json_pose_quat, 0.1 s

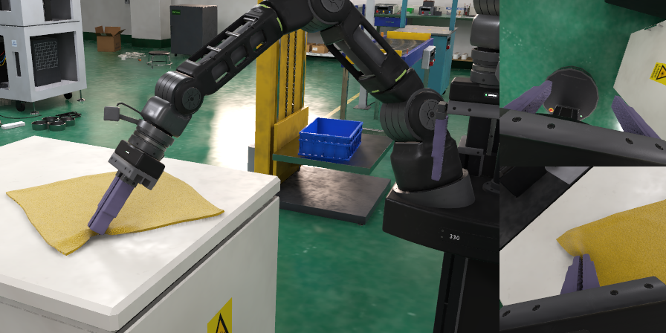R 574 -620 941, 52 -32 -80, -57 -82 -4, 4. L 389 -46 1061, 0 0 -100, 0 -100 0, 110. Camera 1269 -26 1347, -86 -39 -32, -42 91 2
{"right": {"position": [0.574, -0.620, 0.941], "rotation": [0.076, 0.903, -0.288, 0.310], "gripper": 0.004}, "left": {"position": [0.389, -0.046, 1.061], "rotation": [0.001, -1.000, 0.000, 0.001], "gripper": 0.110}}

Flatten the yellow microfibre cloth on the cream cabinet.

{"right": {"position": [0.569, -0.628, 0.953], "rotation": [0.003, 0.893, -0.311, 0.326], "gripper": 0.000}, "left": {"position": [0.389, -0.047, 1.061], "rotation": [0.000, -1.000, 0.000, 0.000]}}
